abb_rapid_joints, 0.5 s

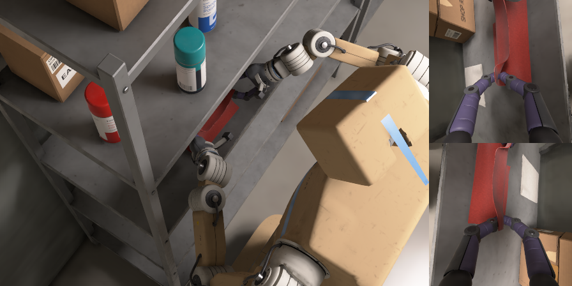R joints 12 34 -16 109 -54 -35 78, 445 -197 1025, 57 46 -67, 75 4 66, 0, tips 0 -2 145, 0 9 147. L joints 25 7 -51 97 -19 -59 65, 447 -32 1025, 58 -45 -68, -74 4 -67, 0, tips 0 6 145, 0 -8 149. Torso joints 689. Camera 8 523 2578, 23 -34 -91, -83 -56 0
T_ROB_R: MoveAbsJ [11.7,33.5,-16.2,109.2,-54.4,-35.4,78.3], vmax, fine, tool0;
T_ROB_R: g_MoveTo 0.0;
T_ROB_R: Set_thumb [0.0,-1.8,145.5];
T_ROB_R: Set_index [0.0,8.7,146.6];
T_ROB_L: MoveAbsJ [25.2,7.3,-51.1,96.5,-18.5,-58.7,64.6], vmax, fine, tool0;
T_ROB_L: g_MoveTo 0.0;
T_ROB_L: Set_thumb [0.0,5.6,145.4];
T_ROB_L: Set_index [0.0,-8.4,148.8];
Set_torso [688.5];

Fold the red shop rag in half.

T_ROB_R: MoveAbsJ [32.7,26.1,-24.3,82.1,-69.0,-37.8,87.3], vmax, fine, tool0;
T_ROB_R: Set_thumb [0.0,23.2,129.4];
T_ROB_R: Set_index [0.0,-28.1,121.2];
T_ROB_L: MoveAbsJ [34.3,-7.5,-34.4,67.9,-36.1,-63.2,67.9], vmax, fine, tool0;
T_ROB_L: g_MoveTo 0.4;
T_ROB_L: Set_thumb [0.0,-20.0,129.7];
T_ROB_L: Set_index [0.0,33.6,119.1];
